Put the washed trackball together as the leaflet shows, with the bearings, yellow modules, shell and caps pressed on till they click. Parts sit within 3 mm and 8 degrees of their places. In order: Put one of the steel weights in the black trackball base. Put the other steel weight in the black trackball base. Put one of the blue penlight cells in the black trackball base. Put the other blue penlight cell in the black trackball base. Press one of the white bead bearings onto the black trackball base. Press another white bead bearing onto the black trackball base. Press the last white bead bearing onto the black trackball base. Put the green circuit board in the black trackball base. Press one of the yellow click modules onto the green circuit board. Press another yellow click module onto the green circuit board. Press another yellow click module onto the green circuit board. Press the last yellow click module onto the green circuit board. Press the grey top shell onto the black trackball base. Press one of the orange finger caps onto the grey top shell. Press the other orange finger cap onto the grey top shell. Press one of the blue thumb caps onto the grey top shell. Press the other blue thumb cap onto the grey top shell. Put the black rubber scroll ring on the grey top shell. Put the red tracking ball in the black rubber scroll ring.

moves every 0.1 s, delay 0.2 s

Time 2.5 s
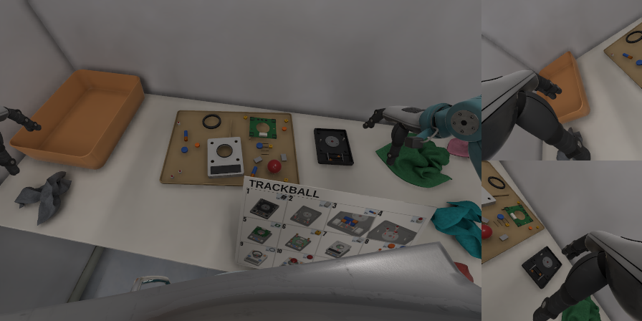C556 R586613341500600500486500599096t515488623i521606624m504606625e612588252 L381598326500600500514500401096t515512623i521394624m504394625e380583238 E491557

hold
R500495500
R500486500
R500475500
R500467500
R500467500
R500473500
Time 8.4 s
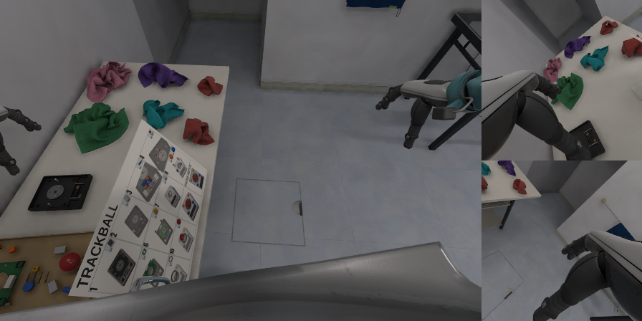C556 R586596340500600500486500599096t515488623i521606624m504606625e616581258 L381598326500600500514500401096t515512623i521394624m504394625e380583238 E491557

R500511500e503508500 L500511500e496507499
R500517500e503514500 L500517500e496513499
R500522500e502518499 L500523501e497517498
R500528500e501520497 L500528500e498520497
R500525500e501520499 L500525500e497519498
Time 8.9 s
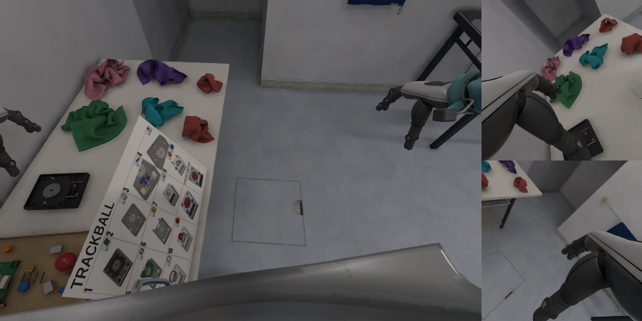C556 R586597339500600500485500599096t515488623i521606624m504606625e617580257 L381599325500600500514500401096t515512623i521394624m504394625e379581236 E492557

R500523500e501520500 L500522500500500500500e497519499
R500522500e501520500 L500521500e497519500
R500522500e501520501 L500521500e497519500
R500520500e501520501 L500521500e497519500
R500522500e500521501 L500523500e498519499
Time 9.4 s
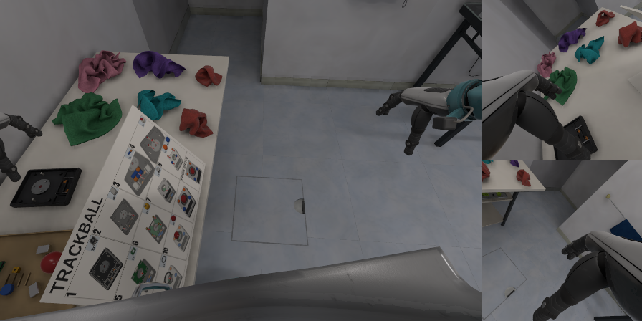C556 R587598337500600500486500599096t515488623i521606624m504606625e618580254 L381600323500600500514500401096t515512623i521394624m504394625e378580233 E491557

R500522500e500520501 L500522500e497519499
R500521500e501520501 L500520500e497519500
R500521500e501520501 L500520500e497519500
R500521500e500521501 L500521500e497518499
R500519500e500520501 L500519500e496517499
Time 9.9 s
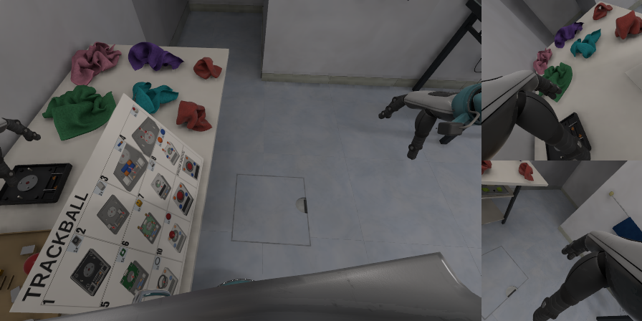C556 R587598334500600500486500599096t515488623i521606624m504606625e619579251 L382600320500600500514500401096t515512623i521394624m504394625e377579229 E491557

R500515500e502518503 L500515500e495515500
R500509500e502512503 L500509500e495509500
Le497502499
R500499499
L500500499
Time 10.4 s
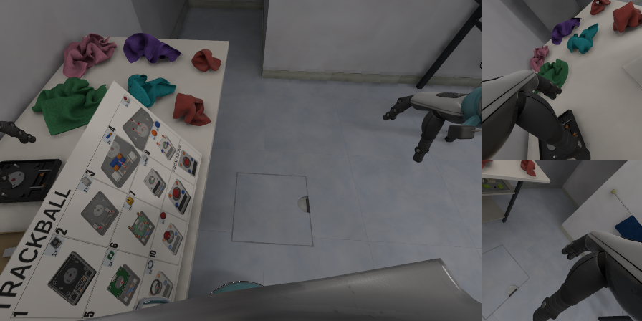C556 R588595331500600500486500599096t515488623i521606624m504606625e620578249 L382598317500600500514500401096t515512623i521394624m504394625e375576226 E492557

hold
hold
E506502
E527510
E556522
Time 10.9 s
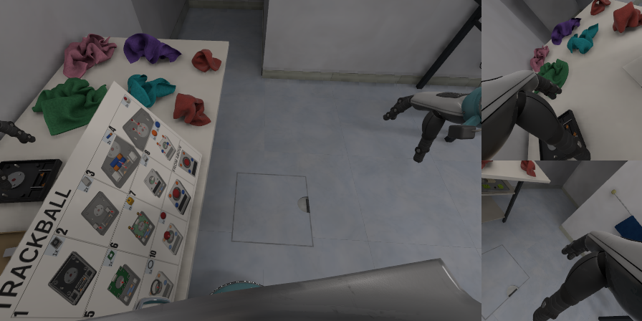C556 R588596331500600500486500599096t515488623i521606624m504606625e620578248 L383598318500600500513500401096t515512623i521394624m504394625e375576227 E492557

E578531
E581532
E562524
hold
hold
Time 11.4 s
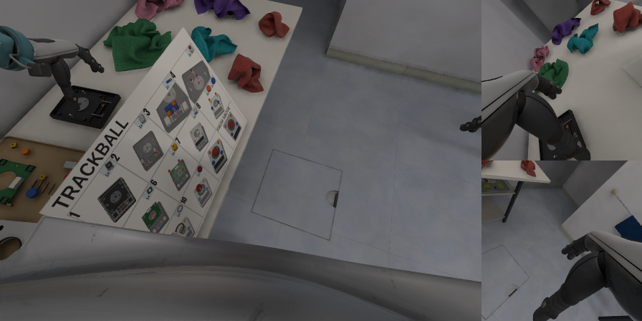C564 R616594296500600500521500598096t515488623i521606624m504606625e617576208 L418596355500600500478500402096t515512623i521394624m504394625e380574273 E512565

hold
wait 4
Lm500502500
Li498500500m500519499
Li496500500m500544485
Li495500500m501555462
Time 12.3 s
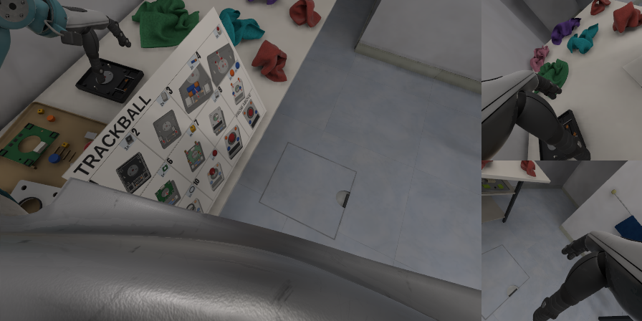C565 R619593291500600500526500597096t515488623i521606624m504606625e616576202 L424596359500600500473500404096t515512623i521394624m504395625e382574279 E515566

Lm502541456
Li498500500m502517469
Lm501504487
Lm500501494
Lm500500495
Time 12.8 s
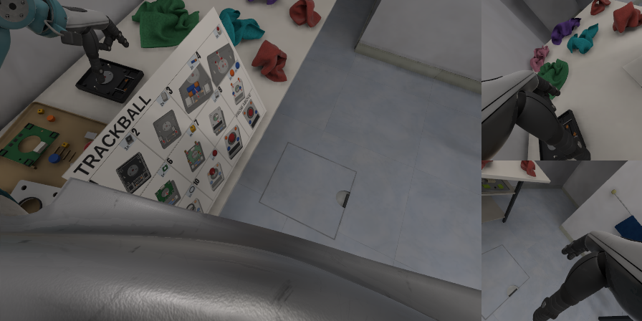C565 R619593291500600500526500597096t515488623i521606624m504606625e616576202 L424596359500600500473500404071t515512623i516395624m506456580e382574279 E515566

L499501499
L497502498
L492508494501500501500t500494501i500506501
L485515487502500503500t500489501i500511501
L476523479502499504500t500488501i500512501
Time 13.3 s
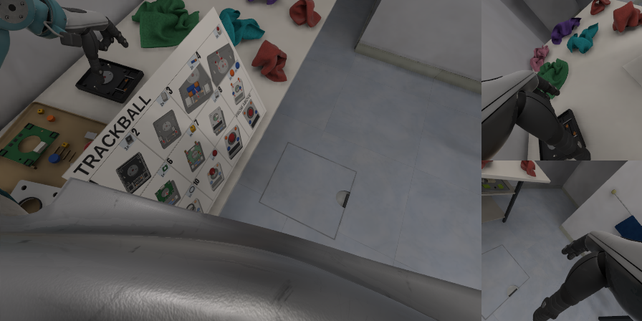C565 R619593291500600500526500597096t515488623i521606624m504606625e616576202 L423596358499600500473500404072t515512623i516395624m506456574e381574277 E515566

L467530473502499506500t500487500i500512500
L461534468503499507500t500488500i500513500
L458535465503499507500t500487500i500513500
L460535466503499507500t500487500i500513500
L465535471502499507500t500489500i500512500
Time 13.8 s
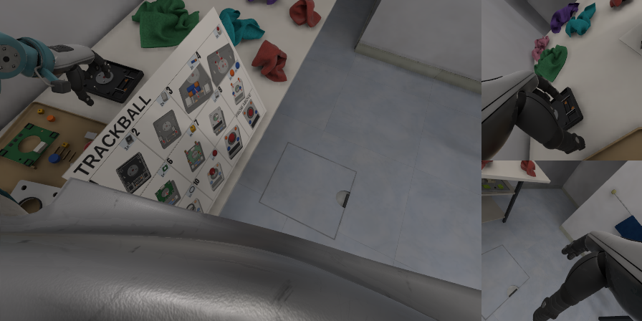C565 R619593291500600500526500597096t515488623i521606624m504606625e616576202 L407611345490599505475503403042t515493624i516415625m506456574e380579251 E515566

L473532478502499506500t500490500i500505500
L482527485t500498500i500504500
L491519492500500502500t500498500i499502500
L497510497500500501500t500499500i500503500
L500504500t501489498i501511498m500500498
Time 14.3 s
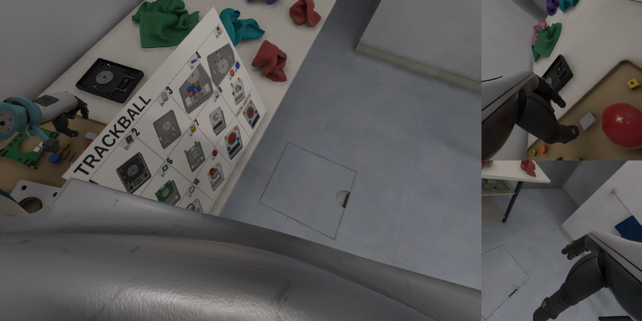C565 R619593291500600500526500597096t515488623i521606624m504606625e616576202 L392627333481598509475504403023t515480624i516428625m506456574e384581235 E515566

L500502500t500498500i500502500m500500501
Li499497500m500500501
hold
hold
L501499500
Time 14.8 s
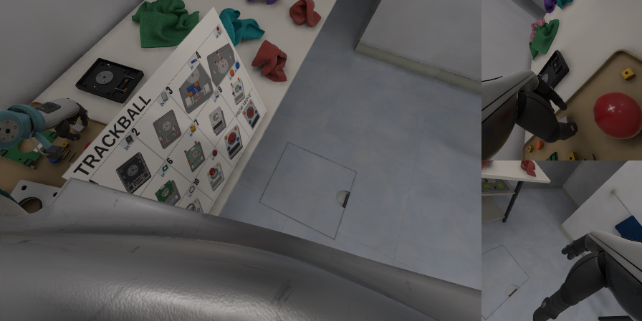C565 R619593291500600500526500597096t515488623i521606624m504606625e616576202 L391629333481598509475504403018t515476624i515431625m506456574e384581234 E515566

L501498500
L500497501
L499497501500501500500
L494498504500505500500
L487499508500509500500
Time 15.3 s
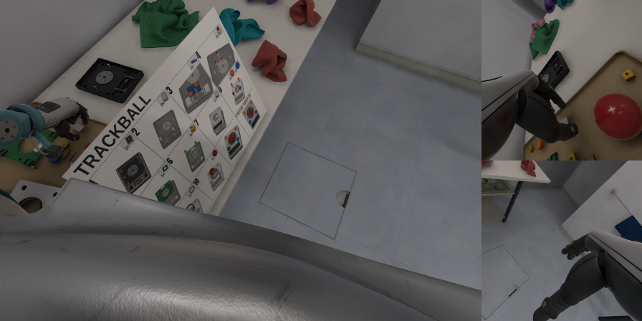C565 R619593291500600500526500597096t515488623i521606624m504606625e616576202 L392628333481598509475504403020t515477624i515429625m506456574e384581235 E515566

L481500511500513500500
L477500514500516500500e481478518
L480500512500514500500
L487499509500508500500
L494499504500504500500
